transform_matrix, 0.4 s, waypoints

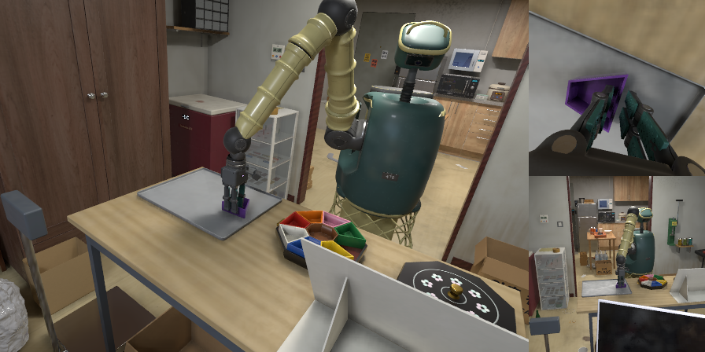R 550 -519 44, 0 0 -100, 98 -22 0, 22. Camera 1409 -195 565, -88 -23 -40, -29 95 9
matrix: 0.218 0.976 -0.004 0.550 0.976 -0.218 -0.001 -0.519 -0.002 -0.004 -1.000 0.044; gripper: 0.022

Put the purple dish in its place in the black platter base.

matrix: 0.218 0.976 -0.004 0.550 0.976 -0.218 -0.007 -0.519 -0.008 -0.002 -1.000 0.043; gripper: 0.000
